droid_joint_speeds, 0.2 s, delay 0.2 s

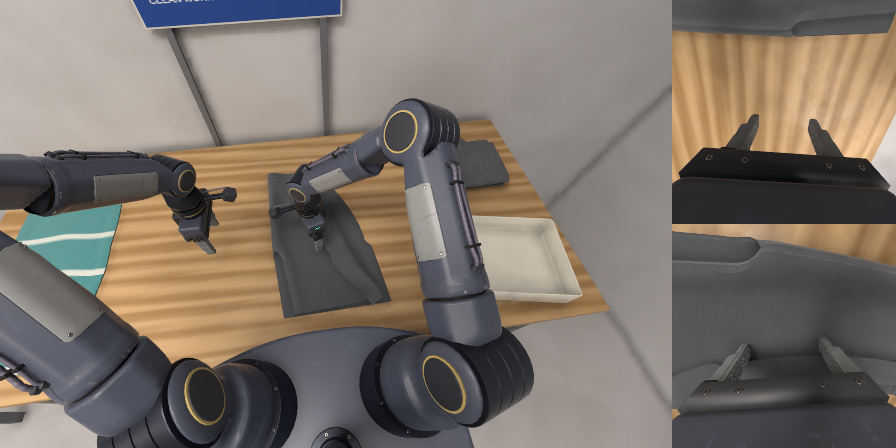R joints -12 69 12 85 -47 44 -50, 491 0 20, 0 0 -100, 96 29 0, 99. L joints 17 35 16 106 -42 47 -63, 448 246 132, -1 0 -100, -100 1 1, 71. Torso joints 579. Base. Head -8 58. Camera 42 -8 778, 52 -7 -85, -14 -99 0

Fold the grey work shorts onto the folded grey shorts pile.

[0.10, -0.04, -0.01, 0.02, -0.01, -0.02, -0.09, 0.10, 0.00, 0.00, 0.00, 0.00, 0.00, 0.00, 0.00, 0.36, 0.000, 0.000, 0.000, 0.00, 0.00, 0.00]
